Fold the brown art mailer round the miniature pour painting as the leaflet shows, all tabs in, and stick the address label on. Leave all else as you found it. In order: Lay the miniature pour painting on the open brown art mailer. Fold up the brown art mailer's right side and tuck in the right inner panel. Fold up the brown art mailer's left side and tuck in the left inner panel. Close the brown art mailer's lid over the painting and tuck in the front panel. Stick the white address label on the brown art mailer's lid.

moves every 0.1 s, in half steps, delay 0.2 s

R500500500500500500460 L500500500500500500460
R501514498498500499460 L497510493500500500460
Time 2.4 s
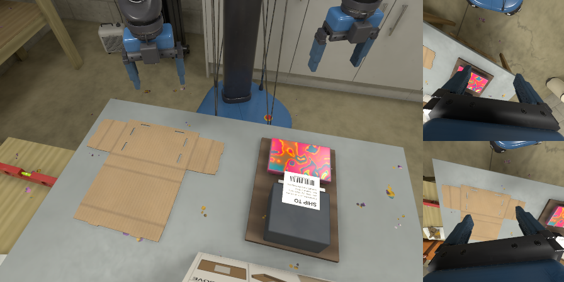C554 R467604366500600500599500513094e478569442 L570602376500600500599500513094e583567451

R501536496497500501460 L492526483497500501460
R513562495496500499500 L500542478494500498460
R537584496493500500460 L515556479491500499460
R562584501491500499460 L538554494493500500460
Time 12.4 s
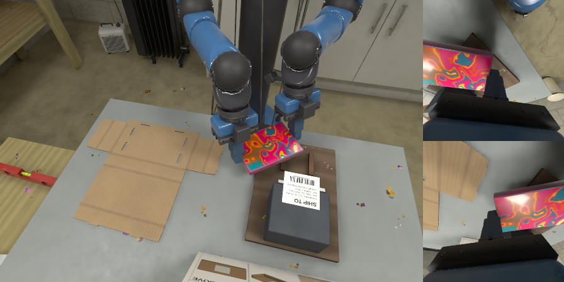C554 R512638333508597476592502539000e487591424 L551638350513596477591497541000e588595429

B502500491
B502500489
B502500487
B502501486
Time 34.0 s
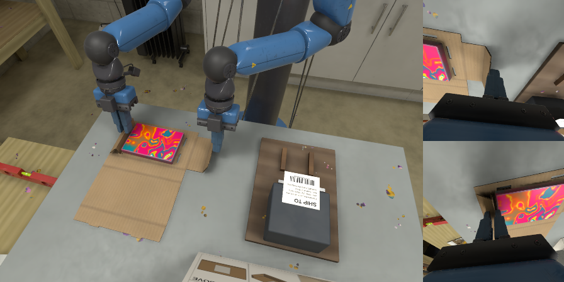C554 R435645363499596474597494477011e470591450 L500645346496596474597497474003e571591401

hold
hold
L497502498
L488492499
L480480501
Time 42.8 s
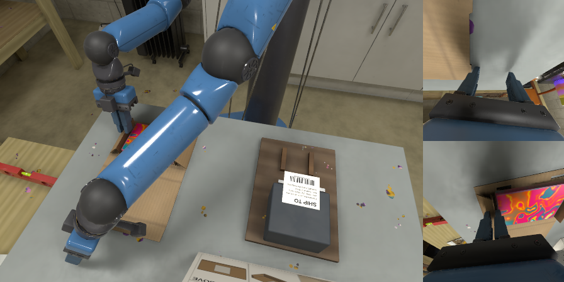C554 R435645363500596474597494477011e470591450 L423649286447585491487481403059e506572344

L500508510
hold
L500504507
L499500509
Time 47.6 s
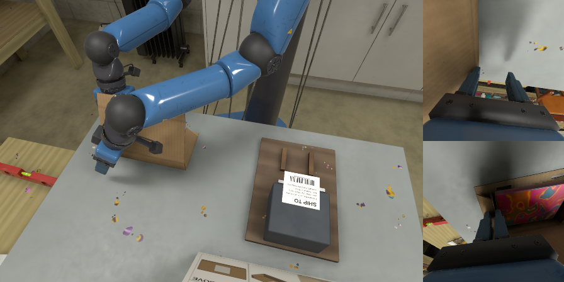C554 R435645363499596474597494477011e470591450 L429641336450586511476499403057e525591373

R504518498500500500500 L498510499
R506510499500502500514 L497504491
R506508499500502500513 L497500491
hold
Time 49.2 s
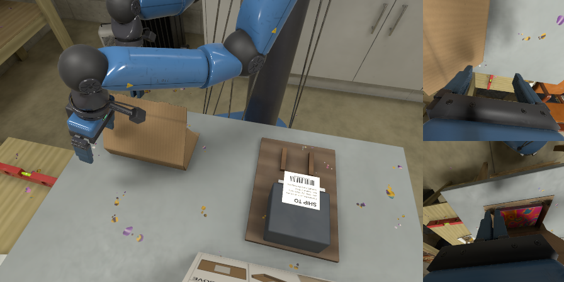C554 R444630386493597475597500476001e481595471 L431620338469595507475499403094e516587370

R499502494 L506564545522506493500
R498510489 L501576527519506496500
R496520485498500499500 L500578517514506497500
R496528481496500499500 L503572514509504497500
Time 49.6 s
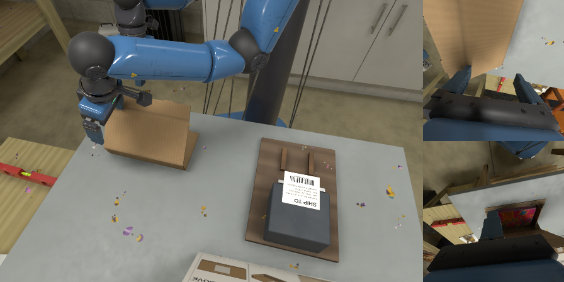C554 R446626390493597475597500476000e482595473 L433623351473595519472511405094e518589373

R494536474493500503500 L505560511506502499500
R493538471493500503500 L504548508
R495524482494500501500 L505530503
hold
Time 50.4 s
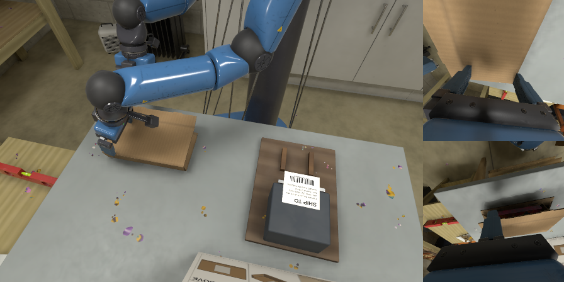C554 R444635384492595470597500476000e481595472 L433639354474593524469516406093e520589374

hold
R491508484500498500500
R486518471
R490526476500498500500
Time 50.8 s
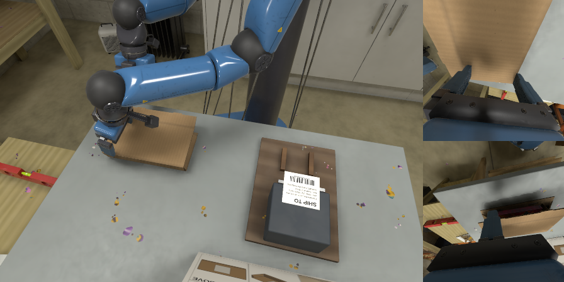C554 R444635383492595470597500476000e481595472 L433639354473593524469515406093e520590374

R496530488
R497532493
R498532496497500501500 L507522507509498494500
R498526496494500501500 L505522506
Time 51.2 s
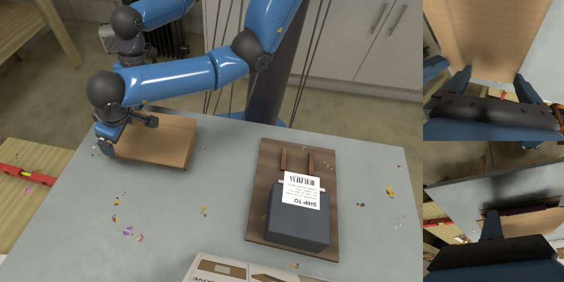C554 R443640379493595470597500477000e480595469 L433640353474593524469515406093e520590374

R498524496494500501500 L507522505509498494500
R497524493497500501500 L508520506
R497526491497500501500 L509520508
R494522484497500501500 L510522514509498494500
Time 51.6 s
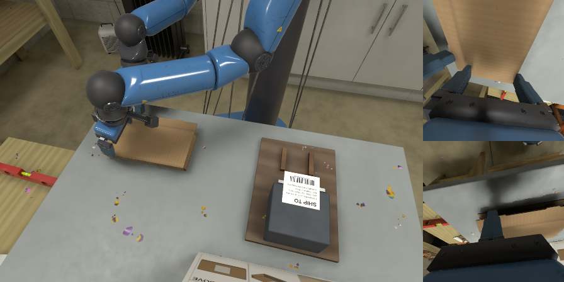C554 R443645379492594466597500477000e481595470 L433640354473594523470515406093e520589374

R493518478 L512522518
R492512470500500500500 L512522521
R491506467 L513524523
R490500472 L511530520
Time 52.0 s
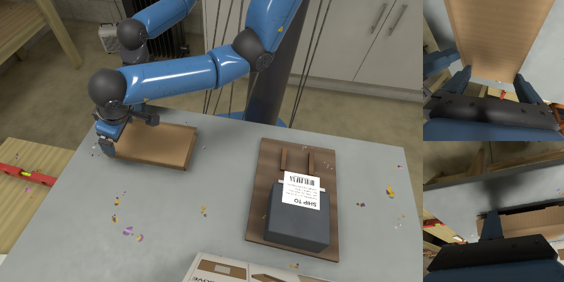C554 R442647378491593465597500477000e481595470 L433639355473593523470514406094e521590375

R492502483 L510540514
L511548512
R492502487 L511556512
L512556511
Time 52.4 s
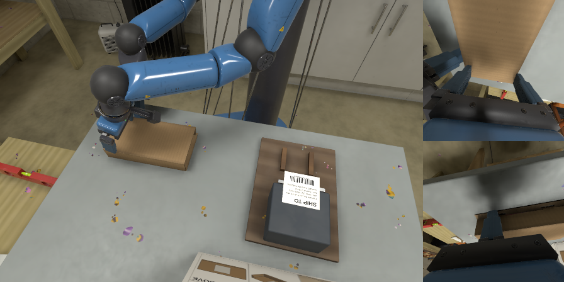C554 R442648375491593465597501477000e480595468 L434639356472594522471513405093e522590376

hold
hold
R493502493 L514532505507496493500
R493504495 L514512497497494493500
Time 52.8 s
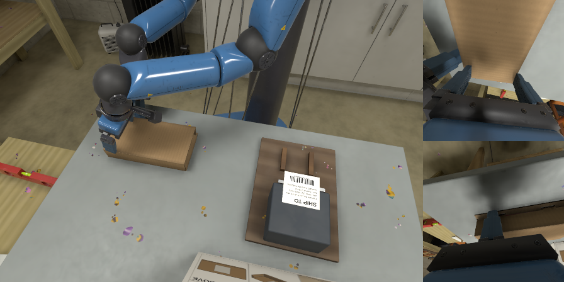C554 R442648375491593465597501477000e479595467 L434640356471594519471510405093e523590376

R495502497 L510502490499494494500
L505500486
L500504490515502496500
L498512499523506494500
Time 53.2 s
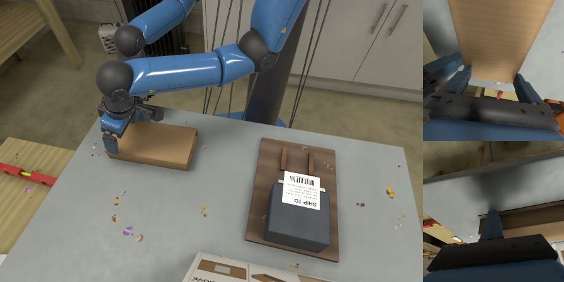C554 R441649375491593464597500477000e480595468 L435640355471595513473505404093e525592378

R497502501 L499516509521506495500
R495506497 L499520516513502495500
R494504491 L501522523
R496502488 L505524528
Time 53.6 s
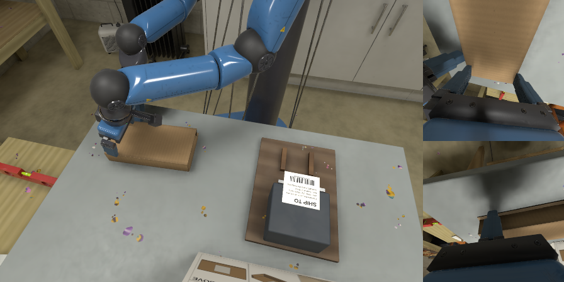C554 R442648375491593464597501477000e480595468 L435639353473594523472515405094e521590374

L506532523
R498500492 L507538525512504496500
R496502492 L507544525
L505550525
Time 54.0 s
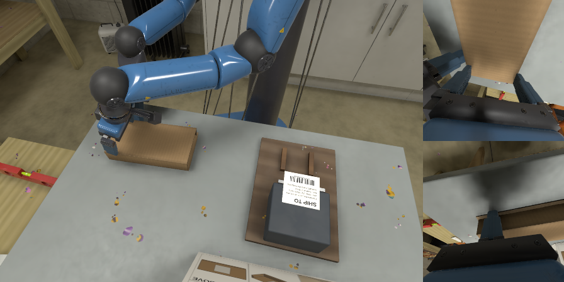C554 R441649374491593465597501477000e479595467 L435639354473594521473513405094e522590375

L505550525
hold
hold
R493502500 L505536521
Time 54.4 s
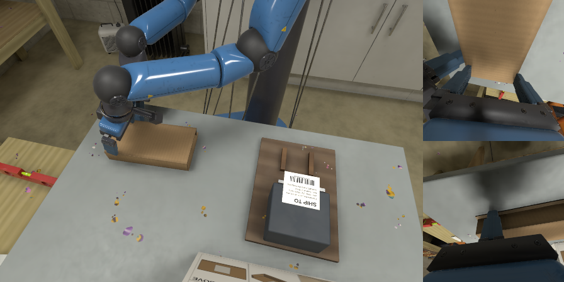C554 R442649374491593465597501477000e479595467 L435640354472594519472511405094e523590376

R494500505 L504520515
R496498509 L505506511
R498490513 L503488507
R502464518 L503460499
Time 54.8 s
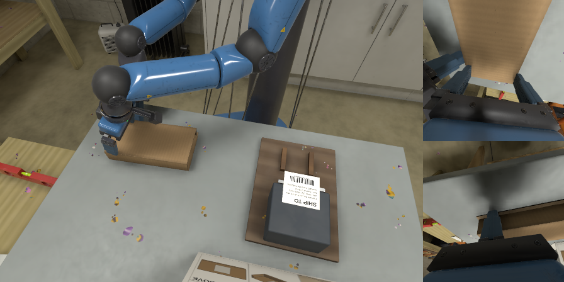C554 R441649375491593464597501477000e480595468 L435640354473594520472512405094e522591376

R506442519498504499520 L501432488510498500500
R507442512497522493500 L506434487522486503500
R502456504496538485500 L516450487540472506460
R498464499496548481500 L534458475550462505460
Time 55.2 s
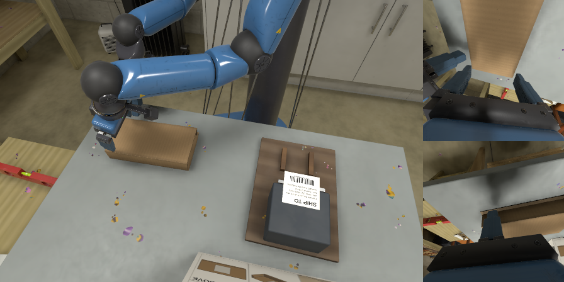C554 R441642378491593464597500476000e481595471 L435631354475593527472519406093e520590374

R496468499496552478500 L550460462553460505460
R498468499496554478500 L564462452552460506500
R503468499495554479500 L573462446552460506460
R504470498495552479500 L576468446553460505460
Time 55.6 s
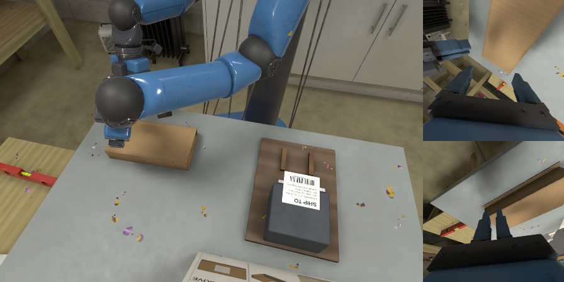C554 R441633378491593464583486445020e481595470 L442621348462579548494550413080e526590369

R500474500495552479500 L571476447552460506471
R499478502495554479500 L560486451550460505500
R499484502496554478500 L545490458551460503500
R500488500496552481500 L522498471550462505500
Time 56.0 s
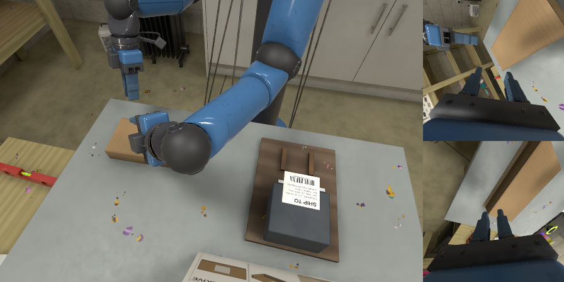C554 R441626378491593464551473418020e480595468 L458614336441555560514579441042e535592368

R500494500495546482500 L502502482545464504500
R500498500496528488500 L497504493528478502500
L498502499509492501500
hold
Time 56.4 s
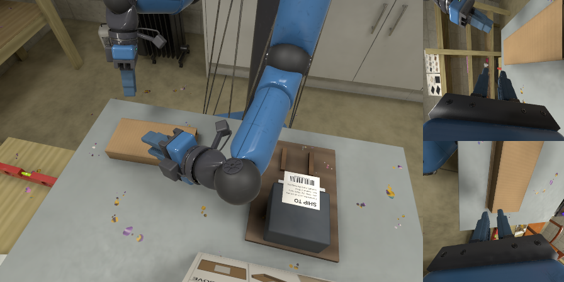C554 R441623378491593464512465407020e479595468 L464613329423531556523595479024e541593370

hold
hold
hold
L503500502
L504498505
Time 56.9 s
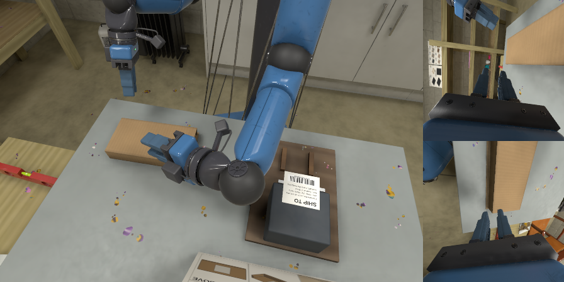C554 R441623378492593464507464407020e479595468 L463613329421528554523596484024e541593371

hold
hold
hold
B499501502
B495506507
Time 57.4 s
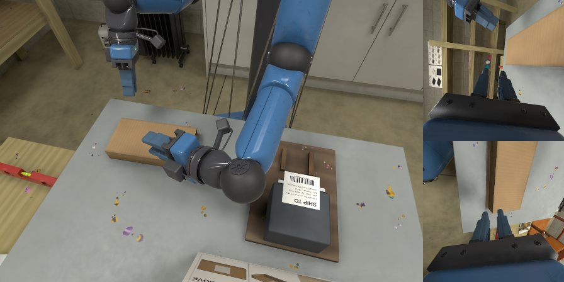C554 R441623378492593464507464407020e479595468 L464613330421528554523596484024e542593371

B489512513
B483518520
B478523527
B474528533
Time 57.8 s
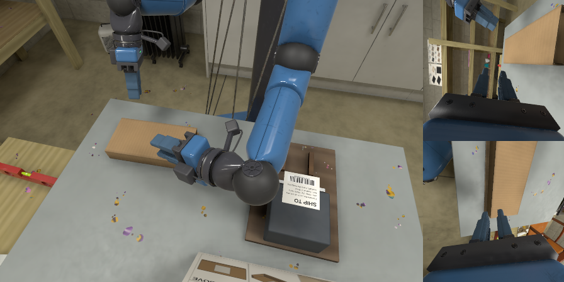C554 R447624375493593463510464407020e482595466 L471613327419528552524596484024e546593371

B471531537
B468533539
B467535541
B467535541
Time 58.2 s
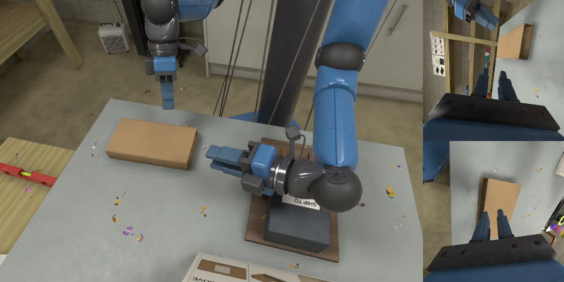C554 R472623364497593463520464409020e496595459 L501613319414528543525596487024e569593371

B468533540
B470531537
B474528533
B478524529
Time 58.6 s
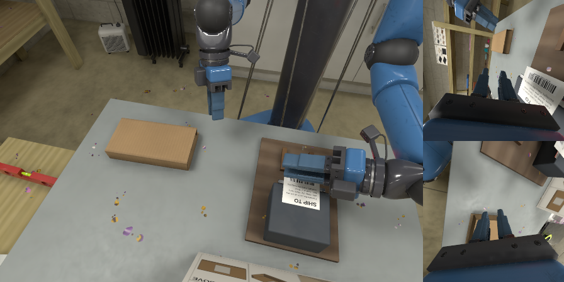C554 R504623355501593463531464412020e515595452 L538613314409528532526596490024e599593374

B482519523
B488513516
B494507508
hold
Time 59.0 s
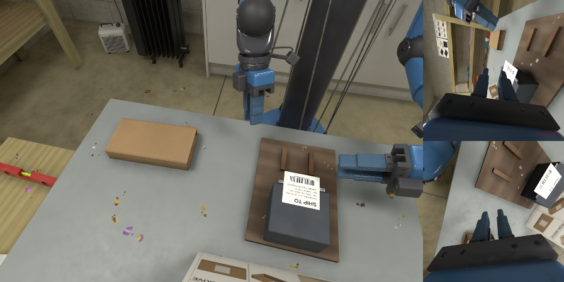C554 R524623352504593463538464415020e529595449 L561613313407528525527596492024e619593378

hold
hold
hold
hold
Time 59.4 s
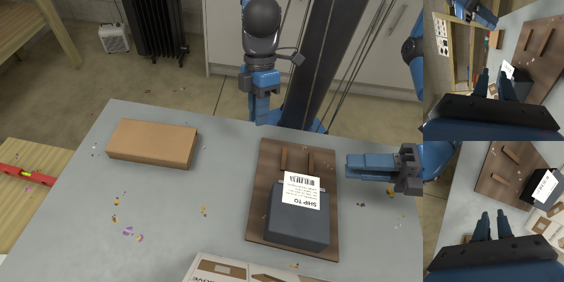C554 R525623351505593463538464415020e531595448 L563613313407528524527596493024e622593379

hold
hold
hold
hold
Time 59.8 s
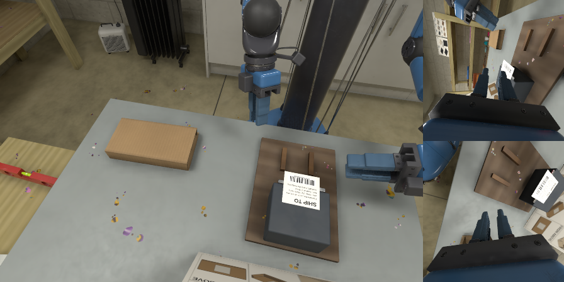C554 R526623351504593463538464415020e531595448 L564613313407528524527596493024e622593379

L498516499502500508500
L498534499504500515500
L497546501505500521500
L494548501506498523494
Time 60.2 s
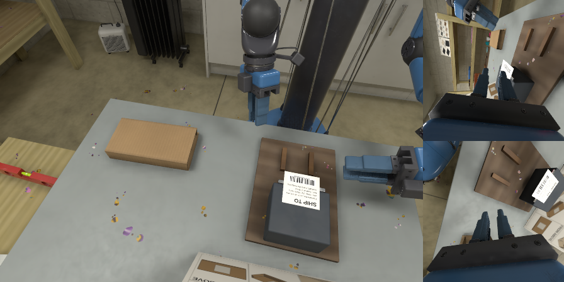C554 R525623351505593463538464415020e531595448 L563615313406524524523597494024e622593378

L487550501507498522500
L481550504505500518500
L470534508503500514504
L462516513503500509504
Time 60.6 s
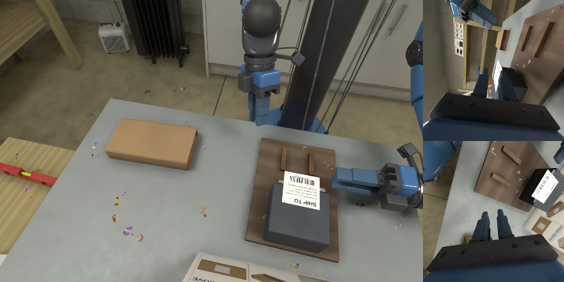C554 R526623351505593463538464415020e531595448 L561626313403507525506600498024e622592374

L462506513
L470502508
L484500506
hold
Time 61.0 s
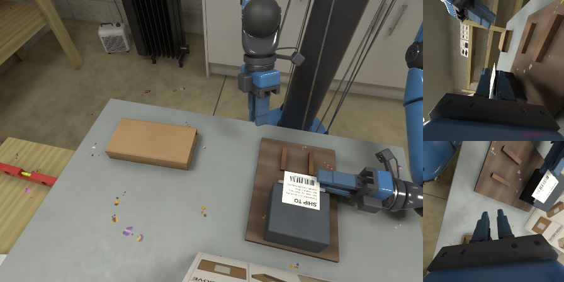C554 R526623351505593463538464415020e531595448 L553630315403500525500600500018e620591370

hold
L501500498499500502484
hold
hold
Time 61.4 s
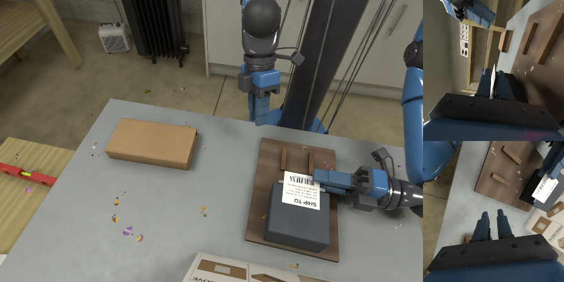C554 R526623351505593463538464415020e531595448 L552630316403500525500600500009e619591371

L500496500
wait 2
L498494499
hold
L498492499
L498490499
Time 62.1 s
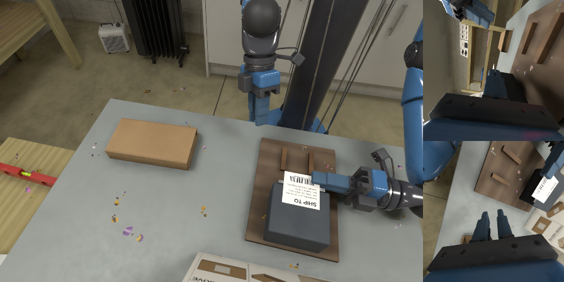C554 R526623351505593463538464415020e531595448 L552630316403501525501600500000e619591371

L498488499
hold
L499490502
L499488502
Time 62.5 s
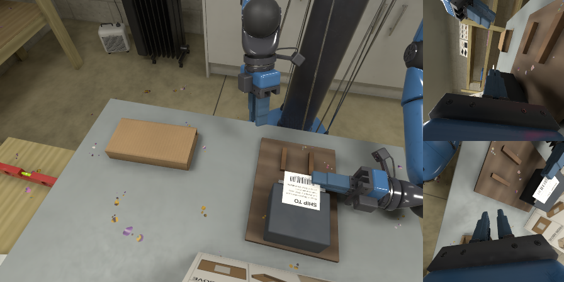C554 R526623351505593463538464415020e531595448 L552629315403501525501600500000e619591371

L499486502
L499486504
L501486506
hold
